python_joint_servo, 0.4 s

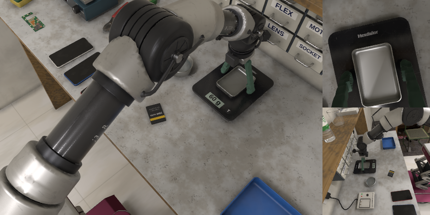R joints -7 60 -4 64 3 44 4, 759 59 38, 20 0 -98, -2 -100 0, 91. Torso joints 190. Camera 179 -234 808, 36 41 -84, 75 -67 0
arm.servo_j([-0.124, 1.040, -0.072, 1.113, 0.055, 0.770, 0.074])
arm.gripper.move(0.091)
torso.move(0.190)

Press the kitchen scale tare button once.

arm.servo_j([-0.125, 1.019, -0.072, 1.127, 0.054, 0.776, 0.074])
